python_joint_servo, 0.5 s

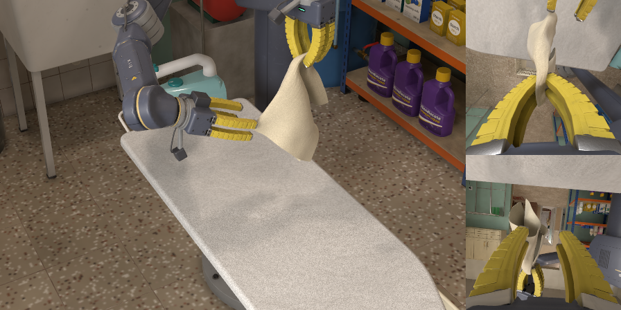R joints 76 7 -69 36 -91 124 -138, 664 34 1068, -55 73 -40, -80 -60 0, 54. L joints 101 33 -82 95 147 -129 78, 596 161 1196, 0 0 -100, -55 -84 0, 2. Camera 2051 336 2015, -79 -19 -59, -22 98 -2
right.servo_j([1.329, 0.125, -1.201, 0.625, -1.596, 2.171, -2.412])
right.gripper.move(0.054)
left.servo_j([1.756, 0.568, -1.425, 1.663, 2.564, -2.253, 1.361])
left.gripper.move(0.002)

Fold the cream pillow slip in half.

right.servo_j([1.329, 0.125, -1.200, 0.626, -1.596, 2.171, -2.412])
right.gripper.move(0.053)
left.gripper.move(0.005)
